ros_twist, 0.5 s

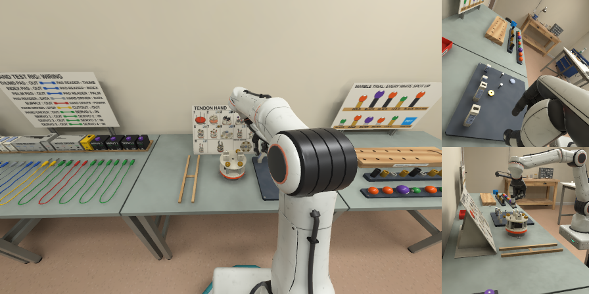R 587 -44 136, -1 1 -100, -31 -95 -1, 18, tips 21 39 177, 22 94 178, 9 62 103, -14 57 92, -31 56 83. Base. Camera 27 158 620, 78 1 -62, 1 -100 0

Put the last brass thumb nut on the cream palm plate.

twist: {linear: {x: 0.049, y: -0.162, z: -0.095}, angular: {x: 0.00, y: 0.01, z: 0.73}}
gripper: {position: 0.018}
thumb: {thumb_x: 0.000, thumb_y: 0.000, thumb_z: 0.000}
index: {index_x: 0.000, index_y: 0.000, index_z: 0.000}
middle: {middle_x: 0.000, middle_y: 0.000, middle_z: 0.003}
ring: {ring_x: 0.000, ring_y: 0.000, ring_z: 0.000}
little: {little_x: 0.000, little_y: 0.000, little_z: 0.000}
cmd_vel: {linear: {x: 0.000, y: 0.000}, angular: {z: 0.000}}
